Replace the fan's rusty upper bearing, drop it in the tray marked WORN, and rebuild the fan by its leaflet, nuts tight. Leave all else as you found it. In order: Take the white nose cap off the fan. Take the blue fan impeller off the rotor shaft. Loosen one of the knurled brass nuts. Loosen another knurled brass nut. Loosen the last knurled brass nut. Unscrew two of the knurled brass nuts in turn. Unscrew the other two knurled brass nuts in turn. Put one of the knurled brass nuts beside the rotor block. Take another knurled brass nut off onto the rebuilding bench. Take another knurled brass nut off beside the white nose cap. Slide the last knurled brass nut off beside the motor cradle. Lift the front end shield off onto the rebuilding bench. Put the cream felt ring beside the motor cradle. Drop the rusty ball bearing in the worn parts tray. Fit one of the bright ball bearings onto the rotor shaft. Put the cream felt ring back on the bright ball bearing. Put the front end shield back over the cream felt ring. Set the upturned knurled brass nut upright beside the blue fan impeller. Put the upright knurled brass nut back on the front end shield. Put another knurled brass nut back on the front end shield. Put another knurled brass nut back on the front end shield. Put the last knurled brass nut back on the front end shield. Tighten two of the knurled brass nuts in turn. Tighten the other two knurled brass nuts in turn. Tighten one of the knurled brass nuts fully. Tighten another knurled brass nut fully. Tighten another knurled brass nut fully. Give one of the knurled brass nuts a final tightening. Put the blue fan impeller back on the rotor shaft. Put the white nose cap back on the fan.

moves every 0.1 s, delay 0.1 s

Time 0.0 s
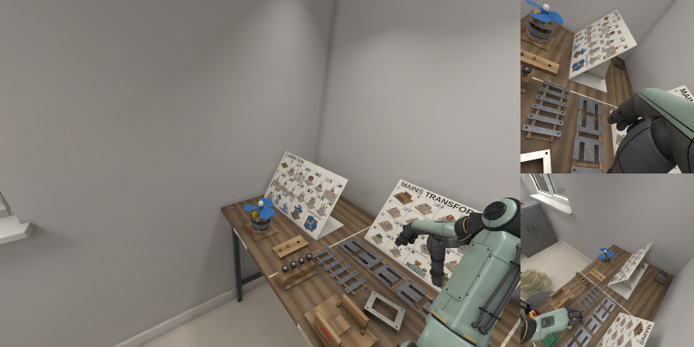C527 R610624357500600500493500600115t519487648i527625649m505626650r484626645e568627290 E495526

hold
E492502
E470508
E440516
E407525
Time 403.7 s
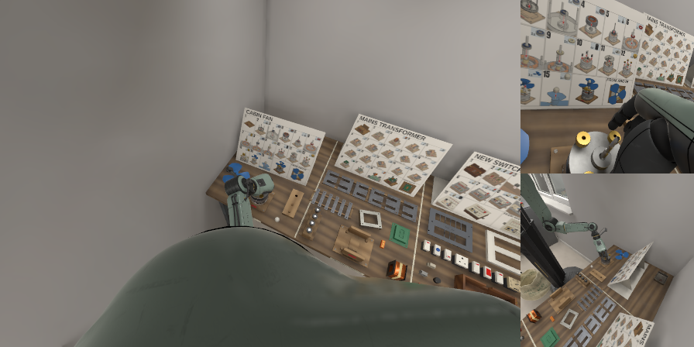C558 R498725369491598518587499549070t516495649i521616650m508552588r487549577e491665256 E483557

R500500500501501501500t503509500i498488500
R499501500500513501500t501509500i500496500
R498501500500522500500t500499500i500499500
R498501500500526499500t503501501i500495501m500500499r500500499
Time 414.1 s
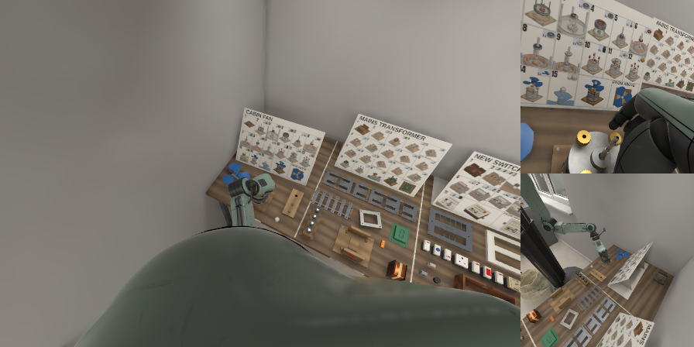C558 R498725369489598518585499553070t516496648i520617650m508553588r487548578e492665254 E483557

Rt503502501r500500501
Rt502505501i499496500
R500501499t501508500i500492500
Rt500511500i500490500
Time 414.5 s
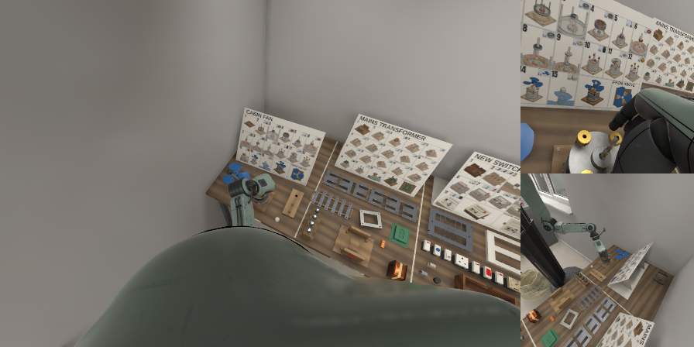C558 R498725369489598518585499553066t519498649i519614650m508553589r487548579e492665254 E483557

Rt500499500i501500500
Rt500503501i500496501m500500499r500500499
Rt501508501i501491501m500500496r500500497
Rt501516500i501484500r500500496
Rm500500496
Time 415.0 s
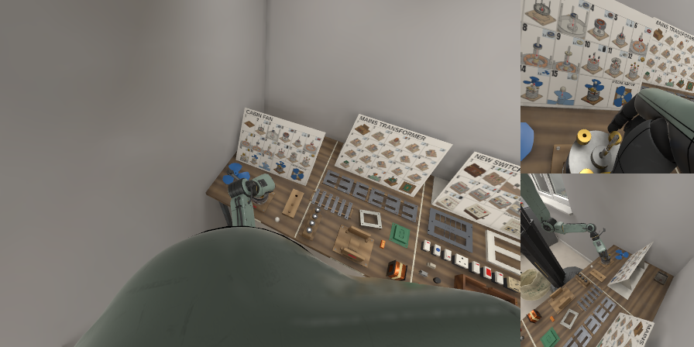C558 R498725369489598518585499553057t519504649i520608651m508553588r487548579e492665253 E483557

Rt502513500i500487500m500500496r500500496
Rt504513500i499485500m500500496
Rt505513500m500500496r500500497
Rm500500496r500501497
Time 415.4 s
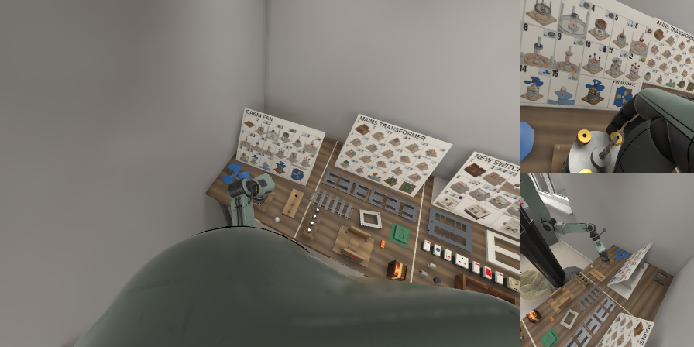C558 R498725369489598518584500554051t517509649i521604651m508553583r487548574e492665253 E483557

Rt506513499i499486499r500501497
Rm500500497r500501497
Rt507513500m500501497r500501497
Rt503499500i498501499m500500507r500499507
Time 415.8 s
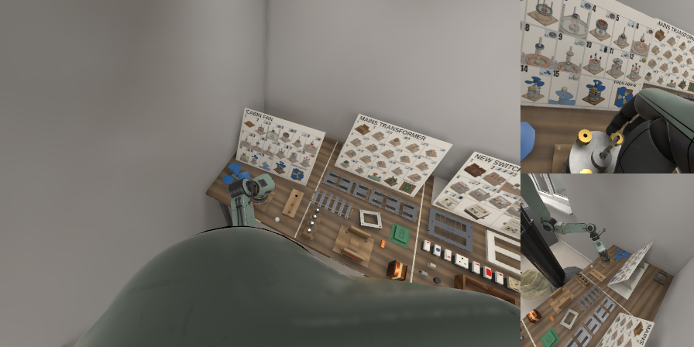C558 R498725369489598518584499554050t516509649i521603650m508553579r486549570e492665253 E483557

R500499499500508500500t504499500
R499499500500519500500t505499500m500500508r500499507
R498499500500525500500i497497500m500500506r500500505
R498499501500527500500t508503501
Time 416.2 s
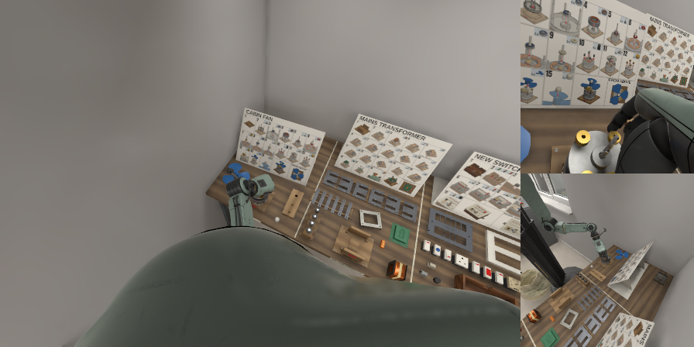C558 R498725369491598519590500544056t514506648i521609649m508553585r487548577e491665256 E483557

R498499502499528500500t510506501i498491500
R497499504499527499500t512505502i499494501m500500501
R499499504500520499500t511503501i500499501
R500499503500509500500t507498501i500505501
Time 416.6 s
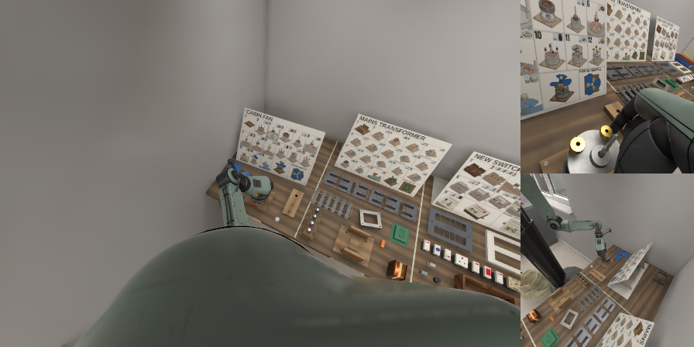C558 R498725369499598521600500506060t520501648i518608649m508553589r487548580e488662268 E483557

R501499500499496500500t499492500i501508501
R501499499500483500500t495492500i501508500
R501500498500476500500t494496500i502504500
R501500499500475500500
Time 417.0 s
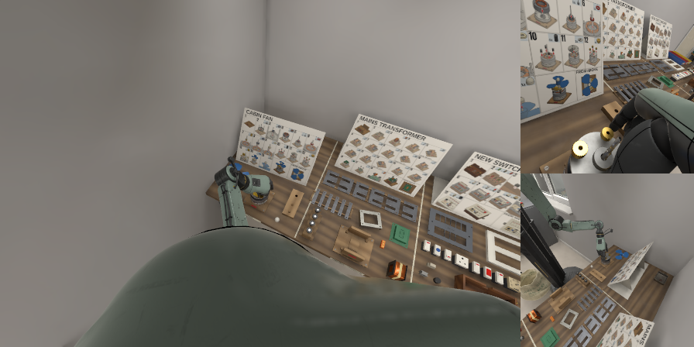C558 R498725369498598521599499510068t524497649i518616650m508553589r487548580e488662267 E483557

R502500500500475500500
R502500500501474500500t499499500i500501500
R501500499501481500500t500502500i500497500
Rt500506500i500494500
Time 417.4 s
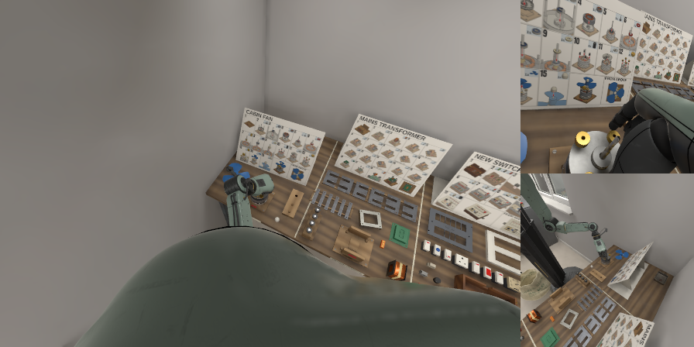C558 R498725369491598518588500547070t520496649i520617650m508553589r487548580e492665256 E483557

R499500500501505501500t500510500i500490500
R499501501500517501500t500510499i500490499
R499500501500524500500t500499500i499500500
R498500501500526499500t503504501i499496501m500500498r500500498
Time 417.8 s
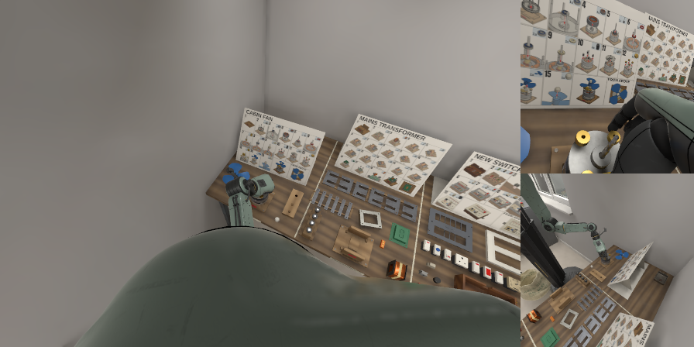C558 R498725369491598519590500543060t518502649i520610650m508553589r487548580e491665257 E483557

R498499501500526500500t507511502i499489502m500500496r500500496
R498499501499526500500t506516502i500486501
R499500501499519500500t502507501i500494501m500499500r500500499
Rt496497499i500503499m500500503r500500503
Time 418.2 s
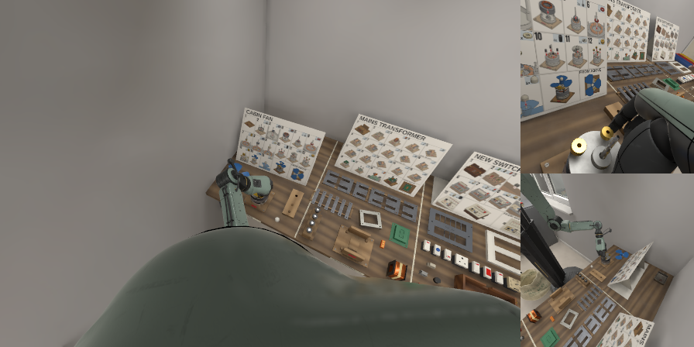C558 R498725369499598521600500506060t519502649i519609651m508553586r487548576e488662268 E483557

R500500500499496500500t495493498i501505499
R501499499500484500500t496493499i501505499
R502499499500476500500i501503500
R502500499500474500500t499497500i500503500
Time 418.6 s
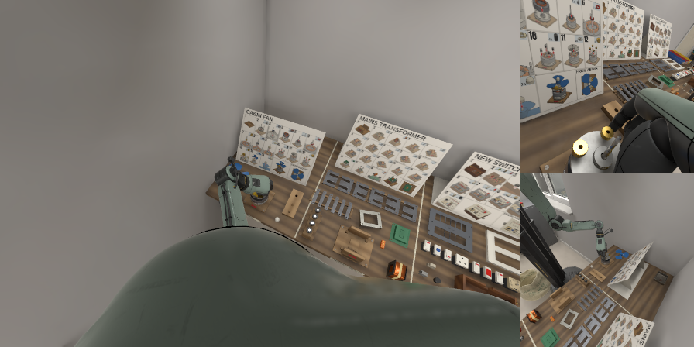C558 R498725369498598521600500510065t516499648i520613650m508553589r487548579e488662267 E483557

R501500500500474500500t500497500
R501500500501475500500t504501500i499500500m500500501
R501500500501482500500t504505500i500495500
R501500499501492500500t503509500i500491500
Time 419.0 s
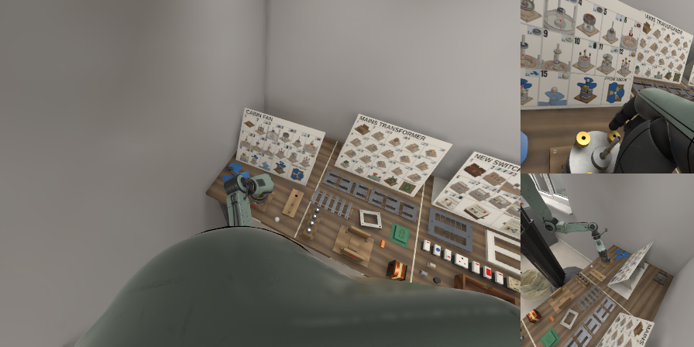C558 R498725369491598518588500547070t516495648i519615650m508553589r487548579e492665256 E483557

R500500500501505500500t501510500i500495500
R499501500500517500500t500506500i500495500
R498501500500523500500t501503500i500497500
R498500501500526500500t505507501i500491500m500500498r500500499
